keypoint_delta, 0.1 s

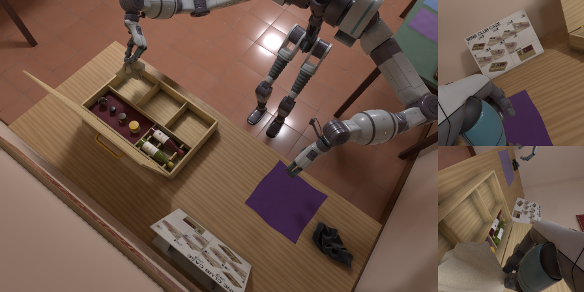R -343 1114 924, -52 71 -48, 68 0 -74, 0, tips 19 49 154, 30 66 156, 6 59 153. L 438 1203 444, -11 99 8, 61 0 80, 50, tips 21 -23 153, 30 -93 154, 6 -93 155. Base. Camera 2197, 7 91 40, 100 -8 0

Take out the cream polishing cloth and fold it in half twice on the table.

R500500500t503514496i499489497m500499500 L500500500503500504497500496t500500500i500500500m500500500 B500500500
